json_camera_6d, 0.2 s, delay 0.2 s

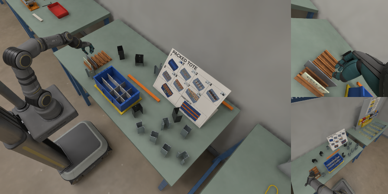R -396 -311 1247, 1 53 85, 76 -56 34, 12, tips 13 27 104, 18 51 105, 3 52 105. Base. Camera 1031, 0 -52 -85
{"arm": {"position": [-0.396, -0.311, 1.247], "rotation": [-0.653, -0.640, 0.406, 0.757, -0.556, 0.342], "gripper": 0.012, "thumb": [0.013, 0.027, 0.104], "index": [0.018, 0.051, 0.105], "middle": [0.003, 0.052, 0.105]}, "base": [0.000, 0.000, 0.000]}

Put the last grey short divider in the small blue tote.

{"arm": {"position": [-0.402, -0.295, 1.285], "rotation": [-0.674, -0.626, 0.392, 0.739, -0.572, 0.357], "gripper": 0.012, "thumb": [0.013, 0.027, 0.104], "index": [0.017, 0.052, 0.105], "middle": [0.003, 0.051, 0.105]}, "base": [0.000, 0.000, 0.000]}
